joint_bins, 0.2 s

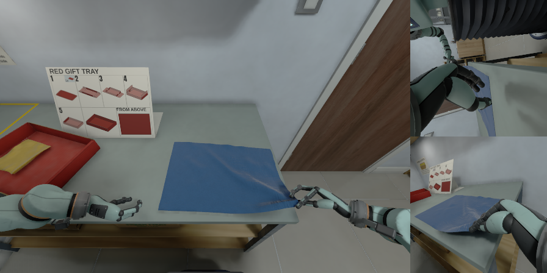R joints -19 62 6 120 136 -46 1, 342 -272 845, -12 84 -52, 98 18 7, 0, tips 8 50 100, 17 36 103, 4 70 106. L joints 37 96 -65 130 -26 23 11, 356 223 825, 61 -37 -70, 48 88 -5, 23, tips 13 -21 105, 18 -57 106, 3 -57 105. Torso joints 195. Base. Head 0 36. Camera 175 0 1315, 69 0 -73, 0 -100 0

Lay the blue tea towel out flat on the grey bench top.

128 128 128 128 128 128 128 0 128 128 128 128 128 128 128 128 128 128 130 129 129 129 129 127 73 128 127 128 128 128 128 128 128 128 128 128 128 128 128 128
